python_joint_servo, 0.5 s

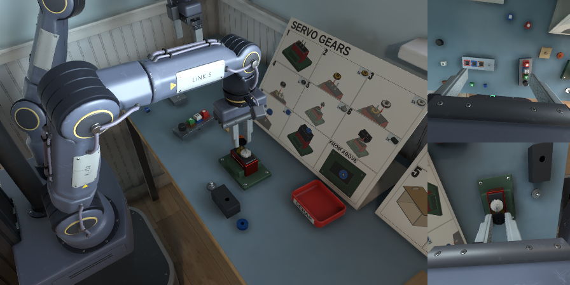R joints 3 16 7 86 -22 80 -78, 460 -280 101, 1 0 -100, -100 9 -1, 22. L joints -32 39 -2 48 -16 103 27, 512 47 208, 0 0 -100, 0 -100 0, 110. Torso joints 285. Base. Camera 129 -775 662, 33 64 -69, 85 -53 -8
right.servo_j([0.059, 0.275, 0.116, 1.503, -0.389, 1.390, -1.358])
right.gripper.move(0.022)
left.servo_j([-0.554, 0.676, -0.043, 0.836, -0.284, 1.799, 0.477])
left.gripper.move(0.110)
torso.move(0.285)
base.move(0.000, 0.000, 0.000)

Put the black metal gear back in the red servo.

right.servo_j([0.059, 0.280, 0.115, 1.511, -0.391, 1.377, -1.354])
right.gripper.move(0.018)
